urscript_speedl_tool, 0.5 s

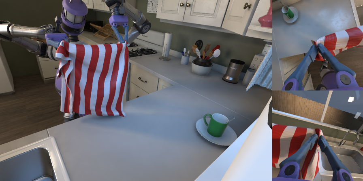R -292 162 631, 57 4 -82, -82 0 -57, 3. L -51 159 781, 30 87 -39, -80 0 -60, 2. Camera 1471, 3 49 87, 100 -7 0

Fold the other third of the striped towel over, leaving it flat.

speedl(in_tool([-0.065, 0.067, -0.156, -0.28, -0.19, -0.03]), a=5) # right
rq_move(240) # right
speedl(in_tool([-0.165, 0.058, -0.017, 0.01, -0.68, 0.00]), a=5) # left
rq_move(255) # left
